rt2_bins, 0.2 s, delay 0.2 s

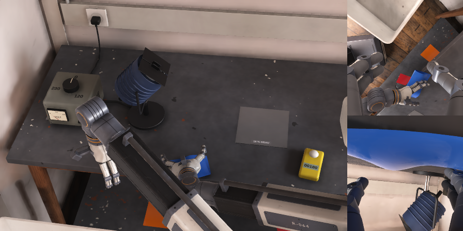R 693 -46 34, 79 -45 -41, 41 89 -18, 122, tips 0 -70 146, 12 70 146, -12 69 147. L 633 258 242, 0 0 -100, 99 -16 0, 70, tips 0 45 145, 12 -43 147, -12 -43 147. Camera -282 581 1453, 59 -36 -73, -57 -82 -6

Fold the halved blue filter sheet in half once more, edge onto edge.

0 123 131 141 128 128 129 98 128 129 126 128 127 127 128 127 127 128 128 128 128 128 128 113 128 128 128 128 128 128 128 128 128
